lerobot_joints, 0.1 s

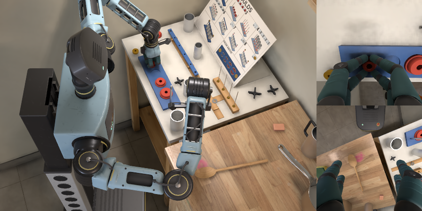R joints 85 17 -65 100 89 -114 -9, 411 -18 251, 0 0 -100, 0 100 0, 112, tips 19 -66 131, 19 66 131, -19 66 131, -19 -66 131. L joints 48 112 -80 132 -99 58 -45, 264 426 32, 0 0 -100, 36 -93 0, 2, tips 19 8 130, 19 -10 131, -19 -11 130, -19 11 131. Torso joints 755. Base. Camera 271 -752 1550, 1 53 -85, 100 -1 0
{"right_j1.pos": 84.9, "right_j2.pos": 16.8, "right_j3.pos": -65.4, "right_j4.pos": 99.6, "right_j5.pos": 88.8, "right_j6.pos": -113.6, "right_j7.pos": -8.5, "right_grip.pos": 100, "right_thumb_x.pos": 18.6, "right_thumb_y.pos": -65.8, "right_thumb_z.pos": 131.2, "right_index_x.pos": 18.6, "right_index_y.pos": 65.7, "right_index_z.pos": 131.2, "right_middle_x.pos": -18.6, "right_middle_y.pos": 65.7, "right_middle_z.pos": 131.2, "right_ring_x.pos": -18.6, "right_ring_y.pos": -65.7, "right_ring_z.pos": 131.2, "left_j1.pos": 47.8, "left_j2.pos": 112.0, "left_j3.pos": -80.1, "left_j4.pos": 131.5, "left_j5.pos": -99.3, "left_j6.pos": 57.7, "left_j7.pos": -45.1, "left_grip.pos": 2, "left_thumb_x.pos": 19.4, "left_thumb_y.pos": 8.4, "left_thumb_z.pos": 129.8, "left_index_x.pos": 18.6, "left_index_y.pos": -9.9, "left_index_z.pos": 130.8, "left_middle_x.pos": -18.6, "left_middle_y.pos": -11.4, "left_middle_z.pos": 130.1, "left_ring_x.pos": -18.6, "left_ring_y.pos": 10.8, "left_ring_z.pos": 130.6, "t1.pos": 755.4, "forward.pos": 0.0, "left.pos": 0.0, "turn_left.pos": 0.0}

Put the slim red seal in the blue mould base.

{"right_j1.pos": 84.9, "right_j2.pos": 16.8, "right_j3.pos": -65.4, "right_j4.pos": 99.6, "right_j5.pos": 88.8, "right_j6.pos": -113.6, "right_j7.pos": -8.5, "right_grip.pos": 100, "right_thumb_x.pos": 18.6, "right_thumb_y.pos": -65.8, "right_thumb_z.pos": 131.2, "right_index_x.pos": 18.6, "right_index_y.pos": 65.7, "right_index_z.pos": 131.2, "right_middle_x.pos": -18.6, "right_middle_y.pos": 65.7, "right_middle_z.pos": 131.2, "right_ring_x.pos": -18.6, "right_ring_y.pos": -65.7, "right_ring_z.pos": 131.2, "left_j1.pos": 47.8, "left_j2.pos": 112.0, "left_j3.pos": -80.2, "left_j4.pos": 131.5, "left_j5.pos": -99.4, "left_j6.pos": 57.7, "left_j7.pos": -45.1, "left_grip.pos": 0, "left_thumb_x.pos": 18.4, "left_thumb_y.pos": 7.9, "left_thumb_z.pos": 128.8, "left_index_x.pos": 18.6, "left_index_y.pos": -4.4, "left_index_z.pos": 127.4, "left_middle_x.pos": -18.6, "left_middle_y.pos": -7.4, "left_middle_z.pos": 127.6, "left_ring_x.pos": -18.6, "left_ring_y.pos": 5.3, "left_ring_z.pos": 127.1, "t1.pos": 755.4, "forward.pos": 0.0, "left.pos": -0.1, "turn_left.pos": 0.0}
